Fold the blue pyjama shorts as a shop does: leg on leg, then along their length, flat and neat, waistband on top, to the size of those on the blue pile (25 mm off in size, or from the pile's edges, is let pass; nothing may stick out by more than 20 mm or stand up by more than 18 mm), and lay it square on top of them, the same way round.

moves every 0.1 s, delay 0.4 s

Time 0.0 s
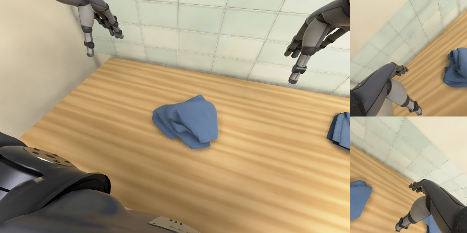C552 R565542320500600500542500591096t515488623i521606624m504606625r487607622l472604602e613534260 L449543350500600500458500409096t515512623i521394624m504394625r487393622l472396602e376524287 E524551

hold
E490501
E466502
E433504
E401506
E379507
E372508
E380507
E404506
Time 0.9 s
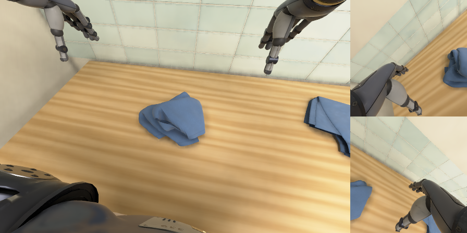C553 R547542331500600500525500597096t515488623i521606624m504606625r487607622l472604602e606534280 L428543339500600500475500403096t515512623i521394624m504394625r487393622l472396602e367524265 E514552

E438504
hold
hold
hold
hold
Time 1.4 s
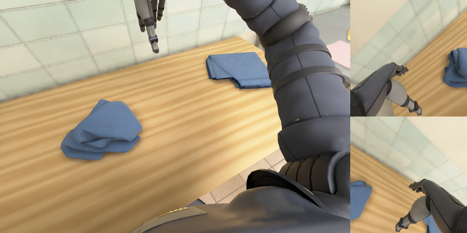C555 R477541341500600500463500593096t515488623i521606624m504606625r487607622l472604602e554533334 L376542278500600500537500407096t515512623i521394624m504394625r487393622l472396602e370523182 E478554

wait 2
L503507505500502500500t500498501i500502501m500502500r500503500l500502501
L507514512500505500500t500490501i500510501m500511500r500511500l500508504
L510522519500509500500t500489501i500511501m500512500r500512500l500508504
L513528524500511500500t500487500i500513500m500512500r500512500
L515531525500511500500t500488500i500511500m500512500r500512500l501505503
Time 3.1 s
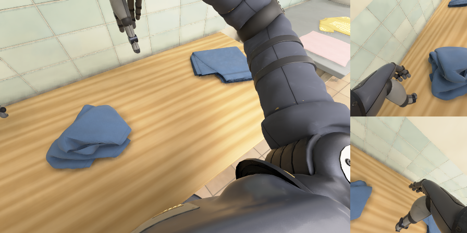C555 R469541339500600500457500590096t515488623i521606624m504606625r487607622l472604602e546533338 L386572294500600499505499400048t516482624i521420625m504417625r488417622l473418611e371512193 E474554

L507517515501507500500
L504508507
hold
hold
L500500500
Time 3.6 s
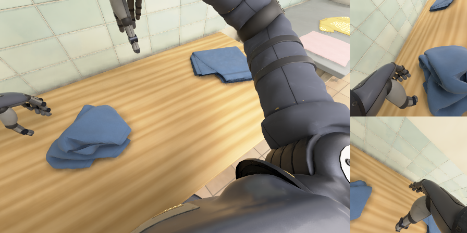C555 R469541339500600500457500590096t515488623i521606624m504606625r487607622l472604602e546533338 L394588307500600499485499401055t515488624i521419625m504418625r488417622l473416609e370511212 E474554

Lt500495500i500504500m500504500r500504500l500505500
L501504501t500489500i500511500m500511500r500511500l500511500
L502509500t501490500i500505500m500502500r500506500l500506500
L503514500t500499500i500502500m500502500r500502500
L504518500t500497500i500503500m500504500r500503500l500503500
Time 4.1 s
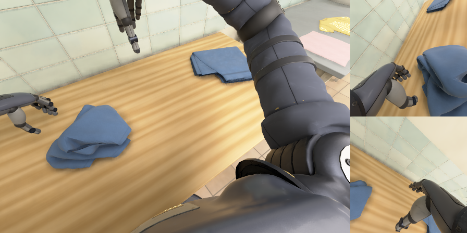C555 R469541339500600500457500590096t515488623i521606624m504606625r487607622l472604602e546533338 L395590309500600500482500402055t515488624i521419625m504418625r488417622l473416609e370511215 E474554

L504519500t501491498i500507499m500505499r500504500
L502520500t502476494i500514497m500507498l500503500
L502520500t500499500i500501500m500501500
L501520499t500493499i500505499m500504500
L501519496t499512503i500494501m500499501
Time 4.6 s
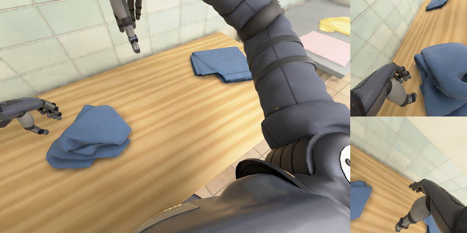C555 R469541339500600500457500590096t515488623i521606624m504606625r487607622l472604602e546533338 L396596310500600500482500402041t515481624i521426625m504424625r488424622l472424609e370512218 E474554

L502516495i500496501
L503510492
L503505491t500504501
L502502494
hold
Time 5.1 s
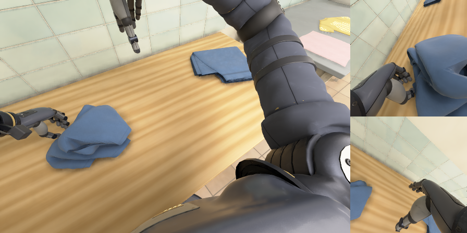C555 R469541339500600500457500590096t515488623i521606624m504606625r487607622l472604602e546533338 L397607309500600500482500402021t516468623i521434624m504431625r488428622l472427609e370514223 E474554

L500500500
hold
L500500500
L500502499
L500503499
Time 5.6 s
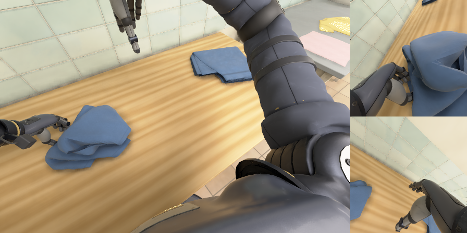C555 R469541339500600500457500590096t515488623i521606624m504606625r487607622l472604602e546533338 L398611306500600500482500402033t515477624i521429626m504429625r488428622l472427609e369517221 E474554

L500504500
L500504500
L500504500
L500504500
L500504500t500501500
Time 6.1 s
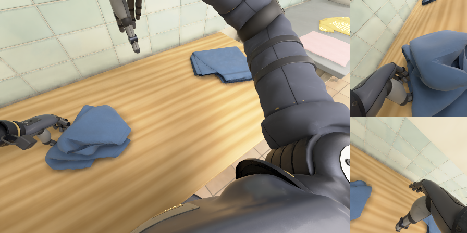C555 R469541339500600500457500590096t515488623i521606624m504606625r487607622l472604602e546533338 L398611306500600500482500402033t515477624i521429626m504429625r488428622l472427609e368517221 E474554

L500504499
L500500500
hold
Lt502501500
hold
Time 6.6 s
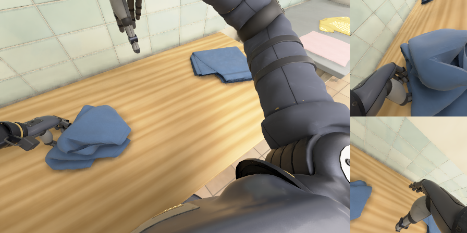C555 R469541340500600500457500590096t515488623i521606624m504606625r487607622l472604602e546533338 L398613306500600500482500402033t514477624i521429626m504429625r488428622l472427609e368518222 E474554

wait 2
Lt501500501
hold
L500500499
L500501499
L500502500
L500502500
Lt502501500
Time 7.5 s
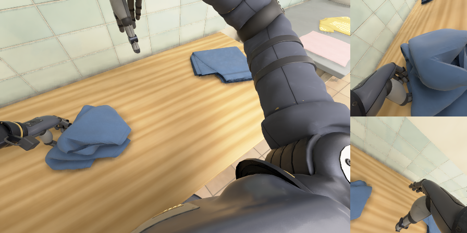C555 R469541339500600500457500590096t515488623i521606624m504606625r487607622l472604602e546533338 L398613306500600500482500402033t515477625i521429626m504429625r488428622l472427609e368518222 E474554

hold
hold
L500503500t502501500
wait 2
Lt502500500i500501500r500501500l500501500
Lt501495500i500506500m500504500r500505500l500505500
hold
Lt500495500i500506500m500504500r500505500l500505500
Lt501495500i500506500m500504500r500505500l500505500
Lt501495500i500506500m500504500r500505500l500505500
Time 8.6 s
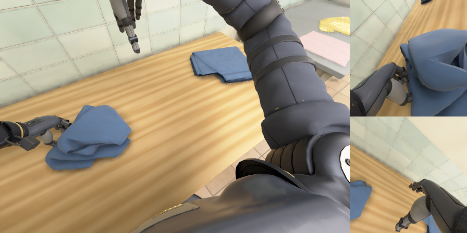C555 R469541340500600500457500590096t515488623i521606624m504606625r487607622l472604602e546533338 L398613306500600500482500402033t515477624i521430626m504429625r488429622l472427609e368518223 E474554

Lt501494500i500506500m500504500r500505500l500505500
Lt501494500i500507500m500504501r500505500l500505500
L499502500t501493499i500507499m500504500r500505500l500505500
Lt501498499i500508499m500505500r500505500l500505500
Li500508499m500506499r500505500l500505500
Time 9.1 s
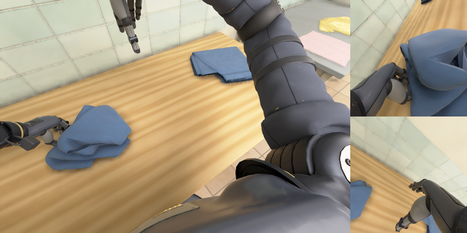C555 R469541340500600500457500590096t515488623i521606624m504606625r487607622l472604602e546533338 L398613306500600500482500402022t514474625i521439626m504436625r488437622l472435609e368518223 E474554

Lm500505500r500505500l500505500
L499503499i500508498m500505500r500505500l501505500
Lm500505500r500506500l501505500
Li499503499m500506499r500506500l500505500
Lm500506499l500504500
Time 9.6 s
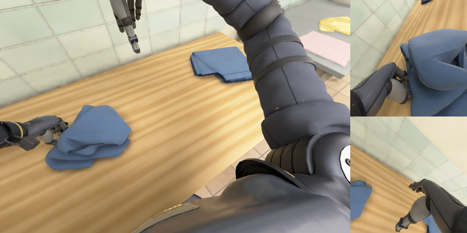C555 R469541339500600500457500590096t515488623i521606624m504606625r487607622l472604602e546533338 L398613306500600500482500402013t515472624i521446626m504442625r488445622l472443609e368518222 E474554

Lm500506499
Lm500507499
Lt501489498i500505498m500504498
Lt502474492i499513494m501507495
Lt504462485i498520491m501511493
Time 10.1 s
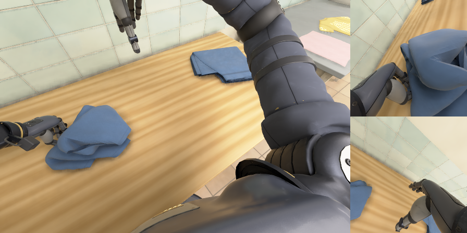C555 R469541339500600500457500590096t515488623i521606624m504606625r487607622l472604602e546533338 L398613306500600500482500402011t515474624i521449626m504447626r487453622l472450609e368519222 E474554

Lt503464483i498520490m501511494
Li497521490
Lt504466484i497522489m502508497
Lt504466483m502508496
Lt504465483m502509496
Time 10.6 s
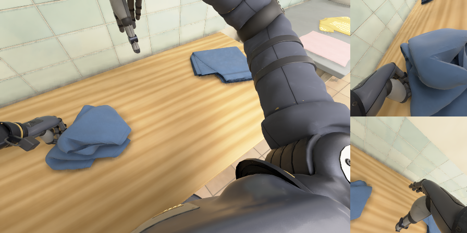C555 R469541340500600500457500590096t515488623i521606624m504606625r487607622l472604602e546533338 L398613306500600500482500402000t516465623i521451625m503452624r488453622l472451609e368519222 E474554

Lt504464482m500510495
L500500500
L500497500
L499493500
L498489500
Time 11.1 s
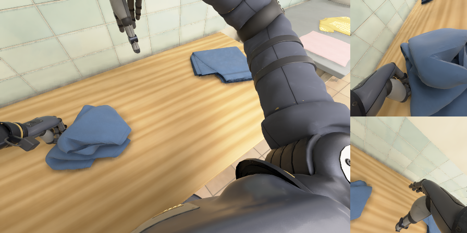C555 R469541340500600500457500590096t515488623i521606624m504606625r487607622l472604602e546533338 L398613306500600500482500402000t517465623i522451625m505453624r488453622l472451609e368519222 E474554

L497486500
L496485501
L495485501
L494486501
L494486501
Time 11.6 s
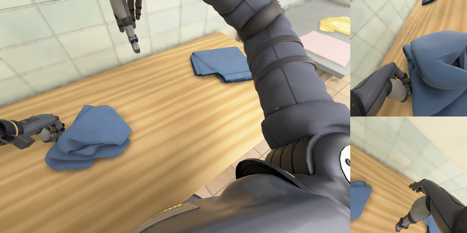C555 R469541339500600500457500590096t515488623i521606624m504606625r487607622l472604602e546533338 L398610306500600500482500402000t517465623i522451625m506453625r488453622l472451609e369516221 E474554

L494486501
L493486501
L492487501
L492487501
L491487502
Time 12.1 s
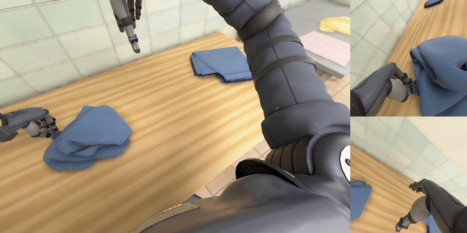C555 R469541339500600500457500590096t515488623i521606624m504606625r487607622l472604602e546533338 L395602306500600500482500402000t517465623i522451625m506453625r488453622l472451609e370512218 E474554

L491488502
L493491501
L495494501
hold
hold
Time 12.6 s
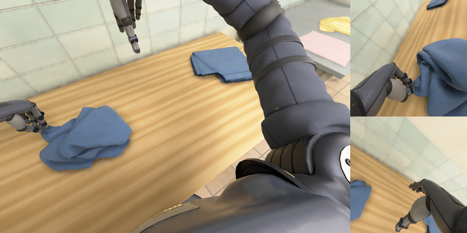C555 R469541339500600500457500590096t515488623i521606624m504606625r487607622l472604602e546533338 L390594307500600500482500402000t517465623i522451625m506453625r488453622l472451609e369513213 E474554

L500500500
hold
L500497500
L500491500
L500483500
L501474500
L501468501
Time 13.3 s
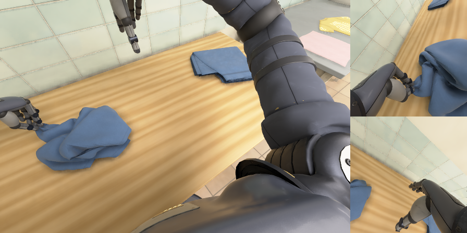C555 R469541339500600500457500590096t515488623i521606624m504606625r487607622l472604602e546533338 L388592307500600500482500402000t517464623i522451625m506453625r488453622l472451609e369514211 E474554

L502467501
L502468501
L503468501
L503468501
L502467501
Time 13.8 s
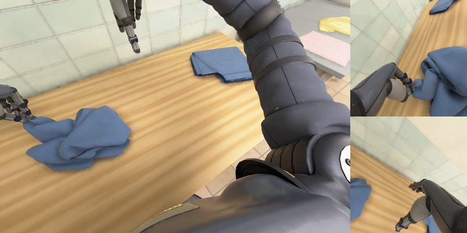C555 R469541339500600500457500590096t515488623i521606624m504606625r487607622l472604602e546533338 L388579308500600500482500402000t517464623i522451625m506453625r488453622l472451609e370511209 E474554

L503467501
L503468501
L504467502
L504467502
L504467502
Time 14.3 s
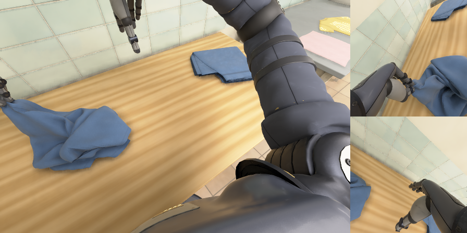C555 R469541339500600500457500590096t515488623i521606624m504606625r487607622l472604602e546533338 L390563308500600500482500402000t517464623i522451625m506453625r488453622l472451609e372507206 E474554

L505468501
L505468501
L505467502
L506468502m499511494
L507468502
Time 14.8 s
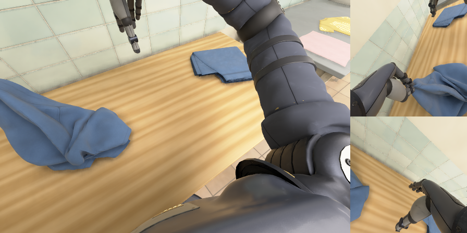C555 R469541339500600500457500590096t515488623i521606624m504606625r487607622l472604602e546533338 L392543309500600500482500402000t517464623i522451625m506453625r488453622l472451609e376501207 E474554

L506467502
L506467502
L507468503e507493510
L508468503e506494511
L507468502e507493512
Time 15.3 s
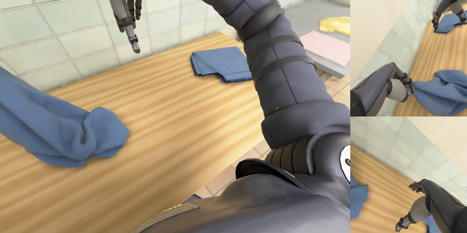C555 R469541339500600500457500590096t515488623i521606624m504606625r487607622l472604602e546533338 L395526310500600500482500402000t517464623i522450625m505454625r488453622l472451609e380495209 E474554

L508467502e507494513
L508471502e508494513
L506477502e507495510
L504484501e504497508
L502493500
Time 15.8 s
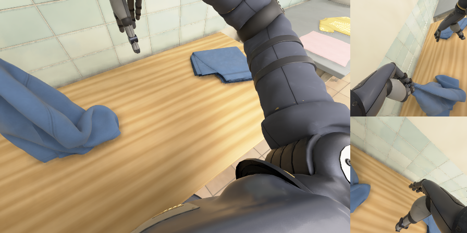C555 R469541339500600500457500590096t515488623i521606624m504606625r487607622l472604602e546533338 L399508311500600500482500402000t517464623i522450625m505454625r488453622l472451609e385490214 E474554

L500498500
hold
hold
hold
E508496
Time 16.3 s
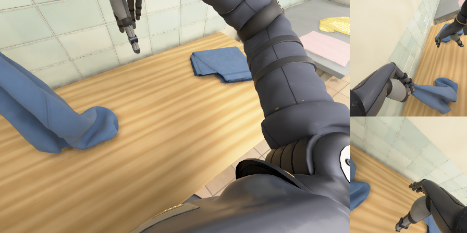C555 R469541339500600500457500590096t515488623i521606624m504606625r487607622l472604602e546533338 L401499312500600500482500402000t517464623i522450625m505454625r488453622l472451609e387488219 E474554

E532487
E564473
E596459
E616451
E621449
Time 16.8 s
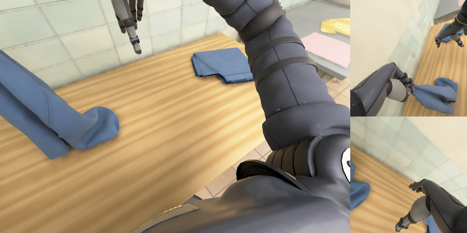C555 R471541340500600500459500591096t515488623i521606624m504606625r487607622l472604602e549533337 L403499314500600500480500402000t517464623i522450625m505454625r488453622l472451609e387489222 E475554

E609454
E580466
hold
hold
hold
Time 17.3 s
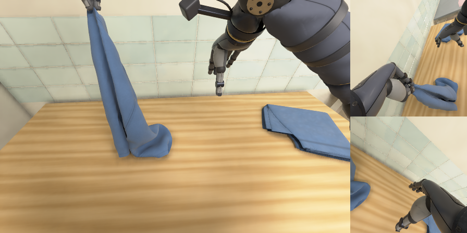C542 R533547334500600500512500599096t515488623i521606624m504606625r487607622l472604602e598539291 L461505347500600500432500427000t517464623i522450625m505454625r488453622l472451609e400494276 E506541

hold
hold
hold
hold
hold
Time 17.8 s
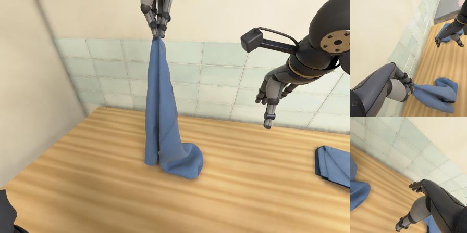C536 R556549322500600500533500594096t515488623i521606624m504606625r487607622l472604602e610541267 L488507351500600500418500443000t517464623i522450625m505454625r488453622l472451609e413496295 E519536

hold
hold
hold
hold
hold
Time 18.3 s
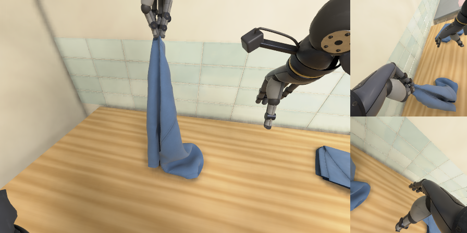C536 R556549322500600500533500594096t515488623i521606624m504606625r487607622l472604602e610541267 L488507351500600500418500443000t517464623i522450625m505454625r488453622l472451609e413496295 E519536

hold
hold
hold
hold
hold
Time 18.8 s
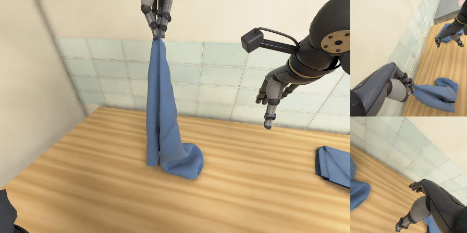C536 R556549322500600500533500594096t515488623i521606624m504606625r487607622l472604602e610541267 L488507351500600500418500443000t517464623i522450625m505454625r488453622l472451609e413496295 E519536

hold
hold
hold
hold
hold
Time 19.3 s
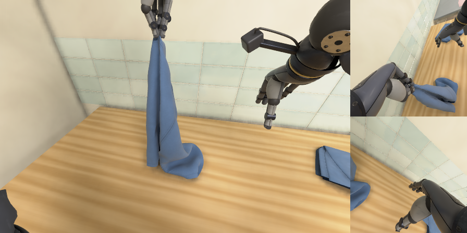C536 R556549322500600500533500594096t515488623i521606624m504606625r487607622l472604602e610541267 L488507351500600500418500443000t517464623i522450625m505454625r488453622l472451609e413496295 E519536

hold
hold
hold
hold
hold
